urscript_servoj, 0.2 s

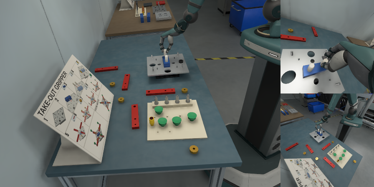R joints 49 30 128 -20 20, 411 -361 134, 22 6 -97, 43 -90 4, 9, tips 16 35 124, 24 58 125, 6 59 125. Torso joints 708. Base. Camera 897 613 642, -23 -77 -59, -92 37 -11
servoj([0.8500, 0.5314, 2.2363, -0.3451, 0.3530])
rq_move(231)
set_thumb([0.016, 0.035, 0.124])
set_index([0.024, 0.058, 0.125])
set_middle([0.006, 0.059, 0.125])
set_torso([0.708])
set_base([0.000, 0.000, 0.0000])

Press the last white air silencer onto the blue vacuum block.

servoj([0.8532, 0.5320, 2.2381, -0.3483, 0.3491])
rq_move(255)
set_thumb([0.017, 0.054, 0.117])
set_index([0.022, 0.048, 0.121])
set_middle([0.005, 0.048, 0.120])
set_base([0.000, 0.000, -0.0002])
